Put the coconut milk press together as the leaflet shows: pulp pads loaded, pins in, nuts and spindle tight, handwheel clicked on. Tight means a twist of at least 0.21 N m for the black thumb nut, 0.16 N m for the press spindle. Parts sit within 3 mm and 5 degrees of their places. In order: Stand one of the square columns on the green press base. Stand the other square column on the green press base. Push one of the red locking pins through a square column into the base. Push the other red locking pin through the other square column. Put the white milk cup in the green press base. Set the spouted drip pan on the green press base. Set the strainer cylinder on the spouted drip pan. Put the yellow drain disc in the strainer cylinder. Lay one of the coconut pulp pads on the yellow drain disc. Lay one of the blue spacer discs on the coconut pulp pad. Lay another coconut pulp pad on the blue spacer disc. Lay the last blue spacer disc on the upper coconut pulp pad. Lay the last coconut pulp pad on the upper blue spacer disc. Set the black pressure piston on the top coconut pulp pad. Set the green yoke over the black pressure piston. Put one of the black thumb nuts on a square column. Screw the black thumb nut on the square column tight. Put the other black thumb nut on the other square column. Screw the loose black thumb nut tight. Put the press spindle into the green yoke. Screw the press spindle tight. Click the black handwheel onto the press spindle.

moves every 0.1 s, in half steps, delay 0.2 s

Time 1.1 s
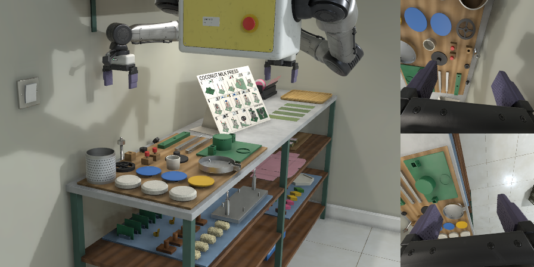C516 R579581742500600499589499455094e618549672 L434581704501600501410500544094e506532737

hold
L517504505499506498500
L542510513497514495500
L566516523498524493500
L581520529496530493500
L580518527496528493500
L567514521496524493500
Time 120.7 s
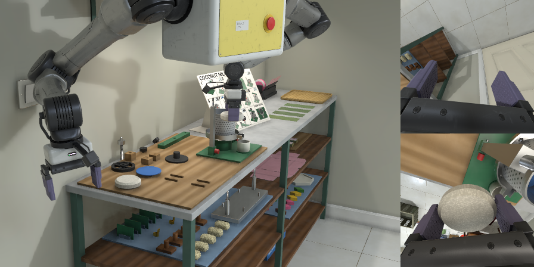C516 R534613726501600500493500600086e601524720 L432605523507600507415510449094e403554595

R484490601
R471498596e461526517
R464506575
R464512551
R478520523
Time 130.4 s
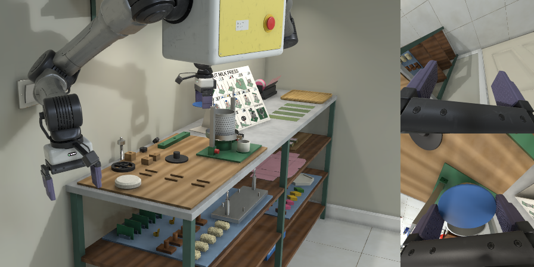C516 R510610758502600500472500596088e576536727 L432605523507600507415510449094e403554595

R566514492500496500500
R535518493
R509516496
hold
R500502500
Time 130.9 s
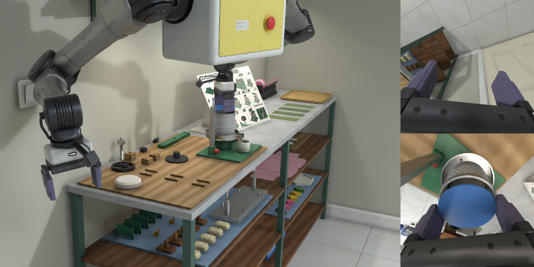C516 R527614759501600501468500595088e589530724 L432605523507600507415510449094e403554595

hold
hold
R498506501
R498510501500498500514
hold
R502502501500500500500
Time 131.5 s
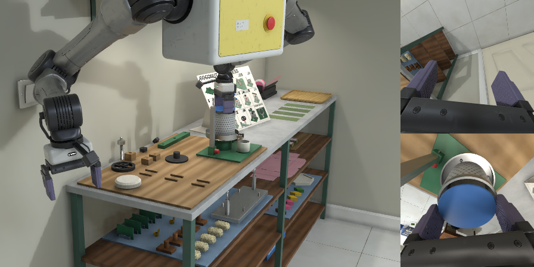C516 R527615759501600501469500595088e589531724 L432605523507600507415510449094e403554595

hold
R500498500
hold
hold
hold
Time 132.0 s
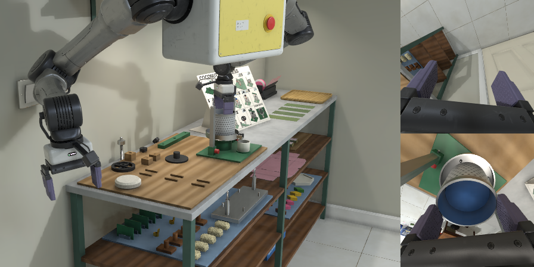C516 R527616759501600500468500595094e589531724 L432605523507600507415510449094e403554595

R490478508
R473456516
R443450520
R420458512
R411472485
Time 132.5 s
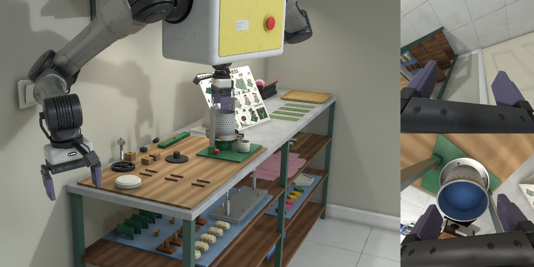C516 R523609761501600501468500595094e588530725 L433605523507600507415510449094e403554595

R414488457e452518510
R424506433e457520505
R436516421
R443524415
R448528412
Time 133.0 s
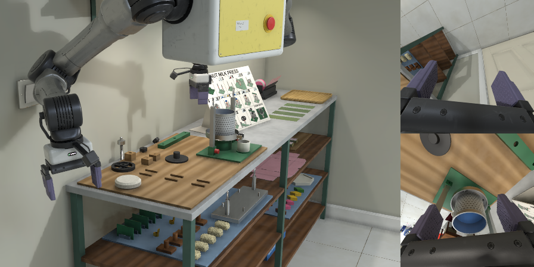C516 R500605751501600501468500595094e575535728 L432605523507600507415510449094e403554595

R453528411
R455528412
R457530410
R458530408
R459532409
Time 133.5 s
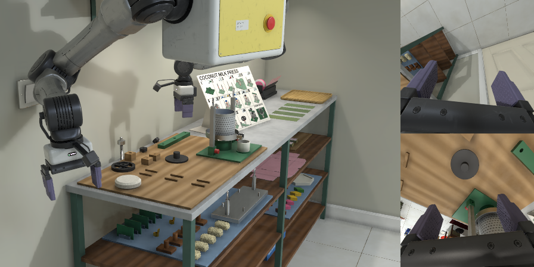C516 R486613727501600501468500595094e565545726 L432605523507600507415510449094e403554595

R459536409
R459538411e451540475
R457536412
R456538414
R457540412
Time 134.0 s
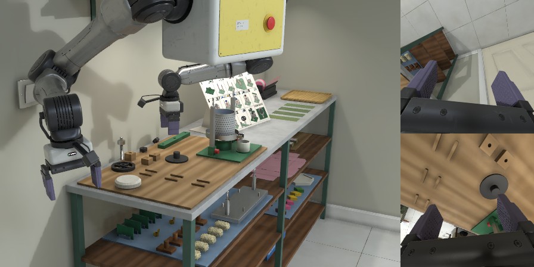C516 R475623702501600501468500595094e553557719 L432605523507600507415510449094e403554595

R454538414
R451540417
R449542419
R448542421
R443542423
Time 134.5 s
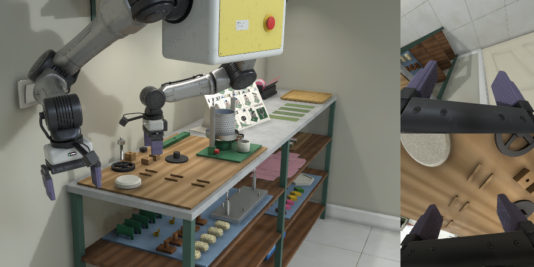C516 R462634678502600501468500595094e537569707 L432605523507600507415510449094e403554595

R439542431
R443534448
R455526466
R475514483
hold
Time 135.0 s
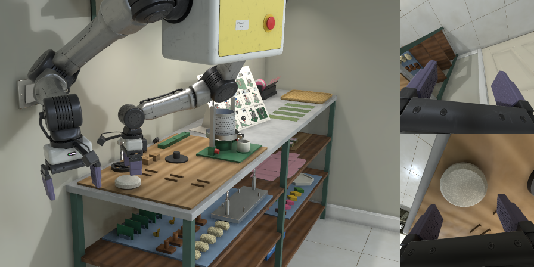C516 R446645660502600500468500595094e519576691 L432605523507600507415510449094e403554595

R500500500
hold
R500502500
R498516499
R496532501502500501500e490502489
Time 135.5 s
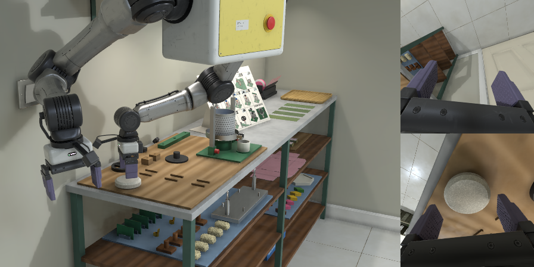C516 R444646659501600500468500595094e516577687 L432605523507600507415510449094e403554595

R496538499e488502489
R498534501e493504486
R500524500
R500518500
hold
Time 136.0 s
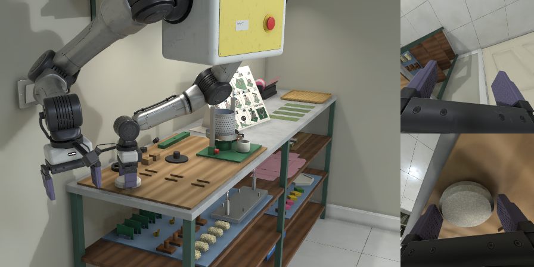C516 R443654659501600501468499595094e514578684 L432605523507600507415510449094e403554595

hold
hold
R502500501500500500485
hold
hold
hold
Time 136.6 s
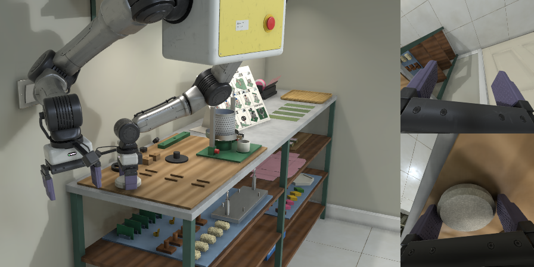C516 R444656659501600501468499595094e513578683 L432605523507600507415510449094e403554595

hold
hold
R500490500
R500470500500500500490
R498456499
R500454500
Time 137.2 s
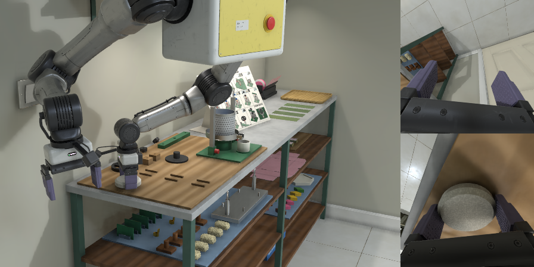C516 R444655659501600501468499595087e514578684 L432605523507600507415510449094e403554595

R500466500
R499484502
hold
hold
hold
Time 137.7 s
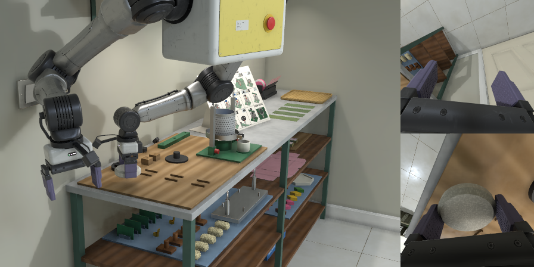C516 R444646659501600501468499595086e515576688 L432605523507600507415510449094e403554595

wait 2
R521488514500496500500
R543474532500494500500
R559464552500492500500
R562458564500490500500
R560456571500490500500e563466570
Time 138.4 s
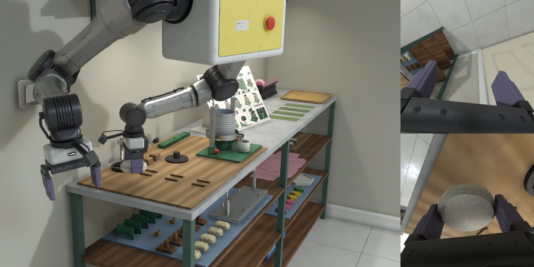C516 R450642664501600501465499594086e520576692 L433605523507600507415510449094e403554595

R555458576498490499500
R551458581498490499500
R549458583501490498500
R546460586501490498500
R542460587500490500500
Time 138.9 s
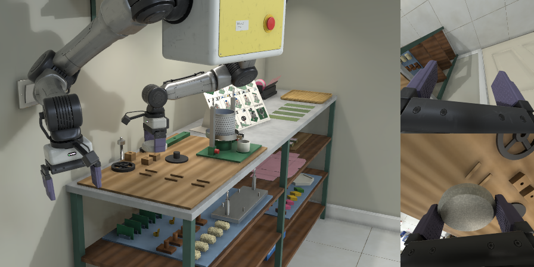C516 R466630685501600501456499590086e538567710 L432605523507600507415510449094e403554595

R540462587500490500500
R540464587500490500500
R542464587500490500500
R543464588500490500500
R541464589500490500500
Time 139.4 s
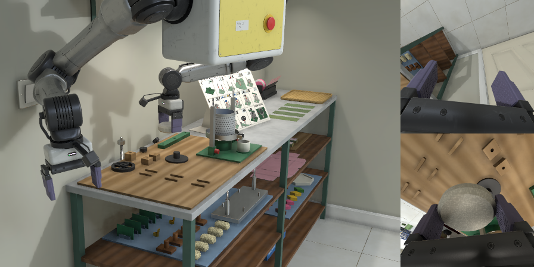C516 R477619709501600501447499585086e553554721 L432605523507600507415510449094e403554595

R541466589502490499500
R541468589502490501500
R543470590500490500500e535454515
R547472589500490500500
R548472587500490500500
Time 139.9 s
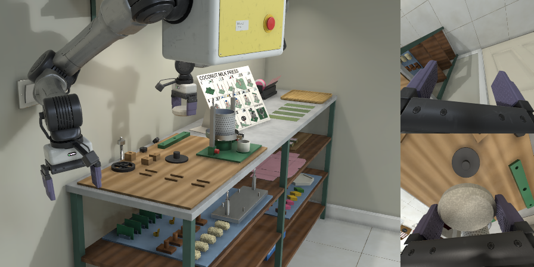C516 R489610733500600502439499579086e565542727 L432605523507600507415510449094e403554595

R555476584500490500500
R560480581502490501500
R572490572502490499500
R582500558501490498500
R590518529500490500500
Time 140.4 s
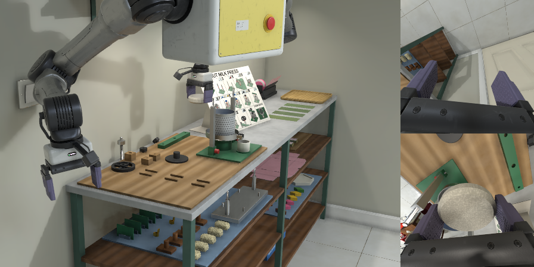C516 R504604757500600502431498573086e575532729 L432605523507600507415510449094e403554595

R586532502500490500500
R566536484500492500500
R539532483500496500500
R518528488500498500500
R508524494
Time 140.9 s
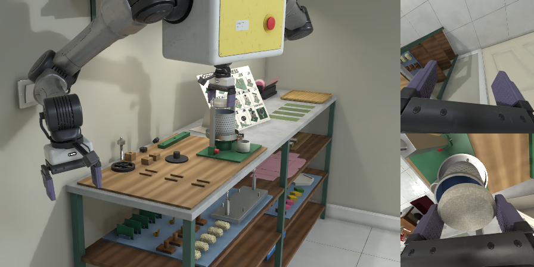C516 R525610760500600502425499567086e588527726 L433605523507600507415510449094e403554595

hold
R500502500
hold
hold
R498506499
R498510499500500500514
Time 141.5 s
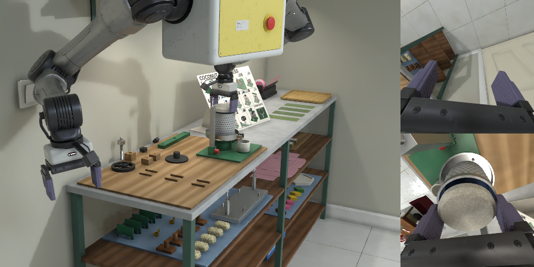C516 R527614759500600502425499566086e589528725 L432605523507600507415510449094e403554595

R500508500
hold
R500500500
hold
hold
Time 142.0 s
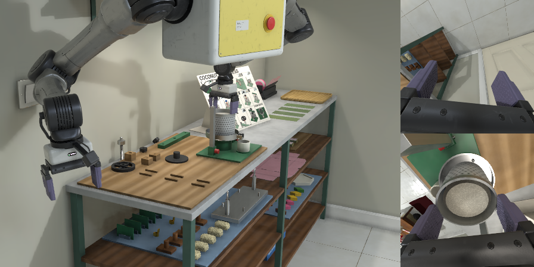C516 R526616759500600502425499566094e588529725 L432605523507600507415510449094e403554595

hold
R490474506501500498460
R479450511501500498460
R448446516500500500460
R421458511
R403482498498500499460e433520518
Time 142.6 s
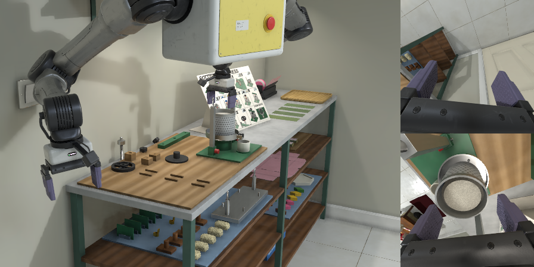C516 R523609761501600502425499566090e588528726 L432605523507600507415510449094e403554595

R403506485500500500465
R408526472
R412540463
R419548461
R427554456
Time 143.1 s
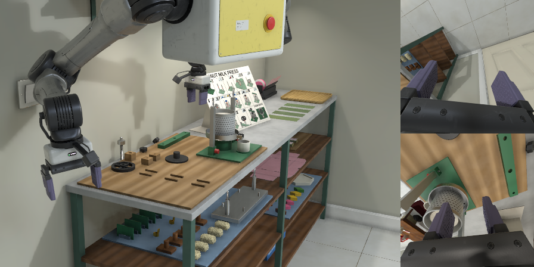C516 R497609758501600502425499566045e571534729 L432605523507600507415510449094e403554595

R434562452
R439566447
R450570444
R462572439
R486574434
